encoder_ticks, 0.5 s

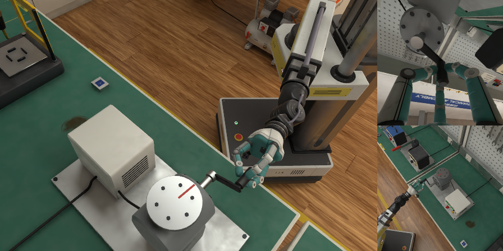R joints -64 25 27 -117 -14 31, 419 633 178, 62 78 11, -79 61 8, 16, tips 0 -14 144, 17 8 146, -13 7 145. Torso joints 492. Camera 596 919 785, -7 -57 -82, -100 5 5
1322,25,27,716,1891,2399,16,0,-14,144,17,8,146,-13,7,145,492

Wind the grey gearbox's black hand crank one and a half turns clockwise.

1359,24,25,410,1860,3114,1,0,-10,142,3,2,140,-2,2,140,492
